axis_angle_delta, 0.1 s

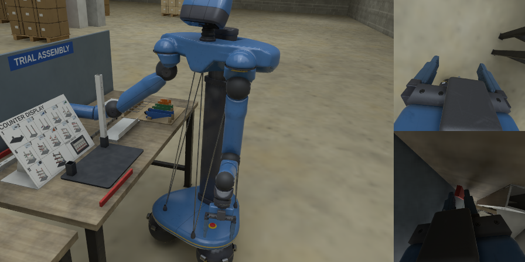R 656 -681 767, 81 -3 -58, -27 87 -42, 24. L 462 397 630, 31 14 -94, 51 -86 4, 94. Base. Camera 1310 867 1537, -74 -52 -42, -59 80 4

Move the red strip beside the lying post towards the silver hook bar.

right position: 0.4 0.0 -0.3; rotation: -0.25 0.01 -0.97 0.1
left position: 0.0 0.0 0.0
base: 0.0 0.0 0.0
